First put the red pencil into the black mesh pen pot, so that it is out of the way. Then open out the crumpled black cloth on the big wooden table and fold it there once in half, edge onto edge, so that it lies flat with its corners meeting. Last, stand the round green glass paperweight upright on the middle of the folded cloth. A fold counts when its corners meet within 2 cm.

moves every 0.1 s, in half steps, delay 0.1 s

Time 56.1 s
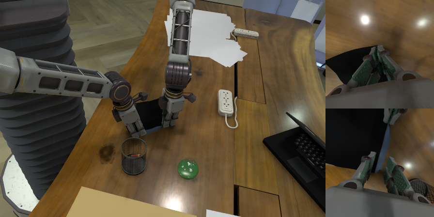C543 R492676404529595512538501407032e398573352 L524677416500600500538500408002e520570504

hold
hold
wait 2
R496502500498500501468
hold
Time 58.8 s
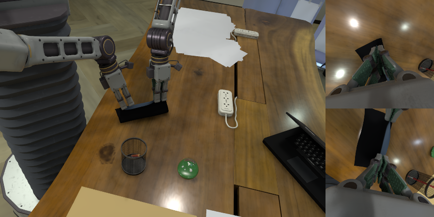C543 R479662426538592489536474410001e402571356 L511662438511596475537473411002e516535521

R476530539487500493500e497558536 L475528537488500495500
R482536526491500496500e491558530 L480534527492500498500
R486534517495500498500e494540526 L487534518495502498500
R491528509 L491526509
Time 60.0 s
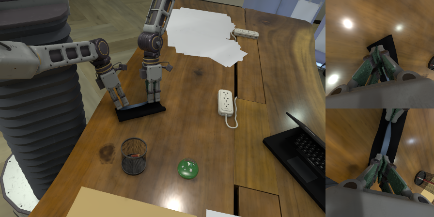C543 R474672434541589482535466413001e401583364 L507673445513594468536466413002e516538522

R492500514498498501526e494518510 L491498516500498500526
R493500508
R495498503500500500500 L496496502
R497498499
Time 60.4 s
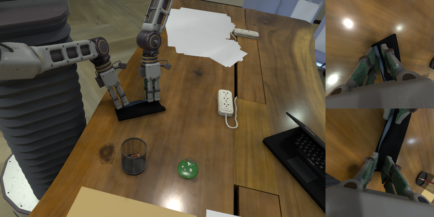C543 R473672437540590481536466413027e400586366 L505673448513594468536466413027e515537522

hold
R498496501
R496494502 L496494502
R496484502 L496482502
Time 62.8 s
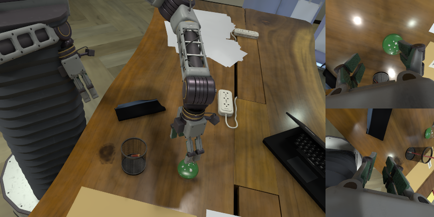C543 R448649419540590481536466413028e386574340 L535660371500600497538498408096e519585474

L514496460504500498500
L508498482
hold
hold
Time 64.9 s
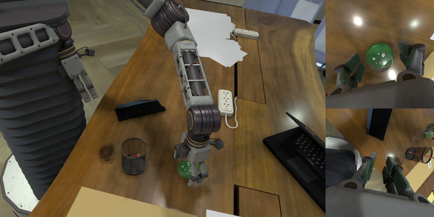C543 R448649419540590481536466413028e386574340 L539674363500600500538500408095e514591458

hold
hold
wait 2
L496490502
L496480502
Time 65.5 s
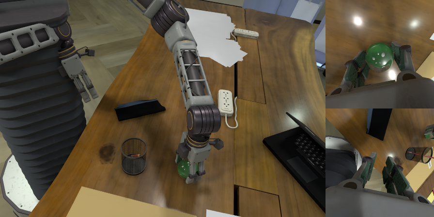C543 R448649419540590481536466413028e386574340 L539674363500600500538500408068e514591458

L497464499e509484500
L497454499
L497456499
L497470499
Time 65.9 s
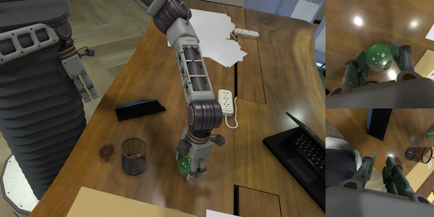C543 R448649419540590481536466413028e386574340 L538668363500600500538500408068e516589459

L498484501
hold
hold
L491488509
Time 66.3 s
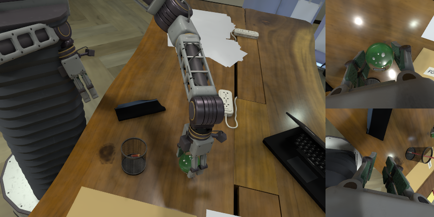C543 R448649419540590481536466413028e386574340 L538665363500600500538500408068e516588459

L483484523
L471480546
L458478564
L449478578
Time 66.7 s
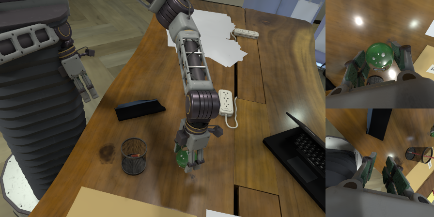C543 R448649419540590481536466413028e386574340 L535663368500600500538500408068e518587466

L444484586
L444490588
L443496586
L442498589
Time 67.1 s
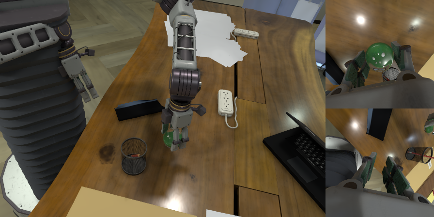C543 R448649419540590481536466413028e385574340 L524661386501600499538499408068e520582485

L442498589
L442498589
L444500588
L444500588
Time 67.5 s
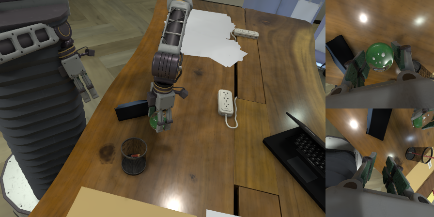C543 R448649419540590481536466413028e385574340 L511661405500600500538499408068e520573501

L444500588
L444508586
L448518579
L459530562
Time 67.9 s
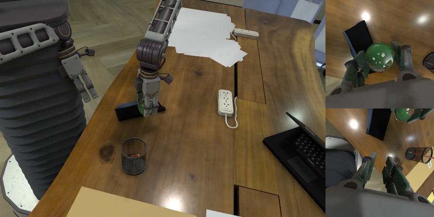C543 R448649419540590481536466413028e385574340 L499663425500600500538500408068e519560512

L472536541
L485532522
L491522509
L496510502
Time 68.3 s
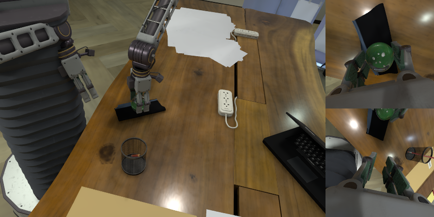C543 R448649419540590481536466413028e385574340 L493671434500600500538500408068e518559514

L497504499
hold
hold
hold
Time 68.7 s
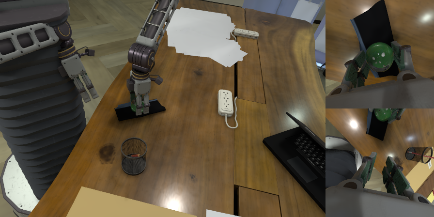C543 R448649419540590481536466413028e385574340 L493674434500600500538500408068e518561514

L498494501
hold
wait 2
L497498499500500500528
hold
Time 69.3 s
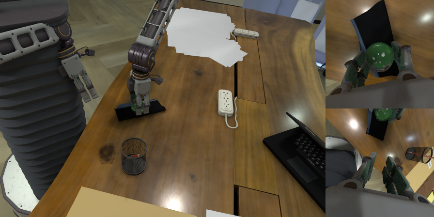C543 R448649419540590481536466413028e385574340 L493674434500600500538500408069e518561514

L496498502
L496498502499498498500
hold
L498498501
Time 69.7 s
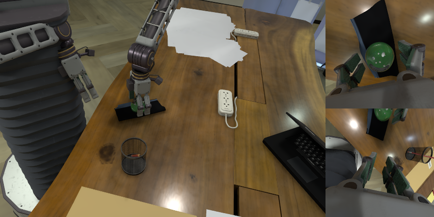C543 R448649419540590481536466413028e385574340 L492674434500600500539500408096e518561514

L498496501
L498486501
L498470501
L498446501
L498422501
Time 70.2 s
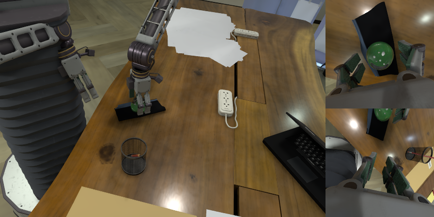C543 R448649419540590481536466413028e385574340 L493671435500600500539500408096e518558515

L504406503
L512404505
L536418515
L558438523
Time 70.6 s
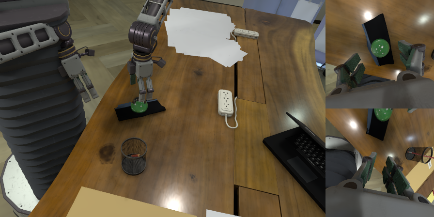C543 R448649419540590481536466413028e385574340 L494652435501600500539499408096e518543518

L556462524
L542484518
L522496511
L506498503
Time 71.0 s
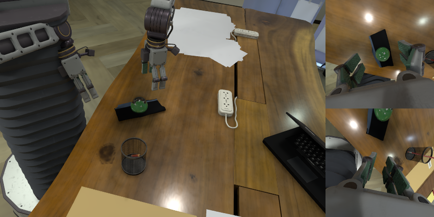C543 R448649419540590481536466413028e385574340 L505644440500600500539500408096e515528521

hold
hold
hold
hold
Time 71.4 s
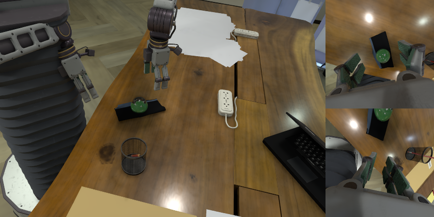C543 R448649419540590481536466413028e385574340 L507644440500600500539500408096e515528521

hold
hold
hold
hold
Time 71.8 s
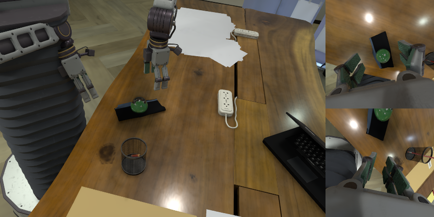C543 R448649419540590481536466413028e385574340 L507644440500600500539500408096e515528521

hold
hold
hold
hold
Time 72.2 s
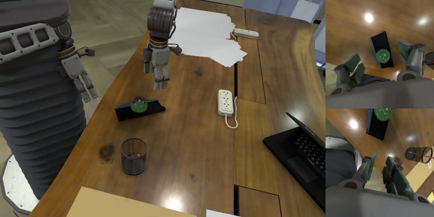C543 R448649419540590481536466413028e385574340 L507644440500600500539500408096e515528521

done
